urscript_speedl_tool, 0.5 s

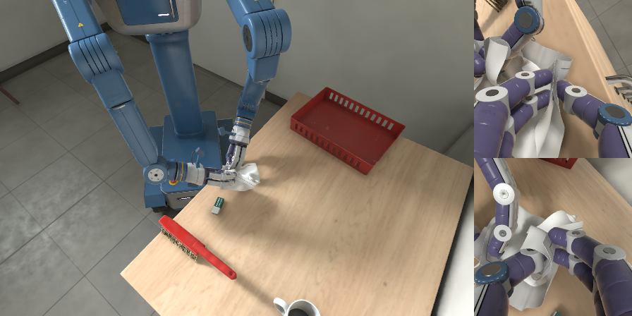R -33 729 478, 92 37 11, 31 -51 -81, 0, tips 0 -7 146, 12 3 147, -12 5 147. L -35 767 538, -27 62 -74, -43 61 67, 0, tips 0 9 147, 12 -8 148, -12 -6 148. Camera 799, -1 80 61, 100 2 0

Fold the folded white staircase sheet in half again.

speedl(in_tool([-0.001, -0.044, 0.005, 0.06, 0.01, -0.36]), a=5) # right
rq_move(254) # right
set_thumb([0.000, 0.000, 0.000]) # right
set_index([0.000, 0.000, 0.000]) # right
set_middle([0.000, 0.000, 0.000]) # right
speedl(in_tool([0.002, 0.020, -0.009, 0.05, 0.05, 0.00]), a=5) # left
rq_move(255) # left
set_thumb([0.000, 0.000, 0.000]) # left
set_index([0.000, 0.000, 0.000]) # left
set_middle([0.000, 0.000, 0.000]) # left
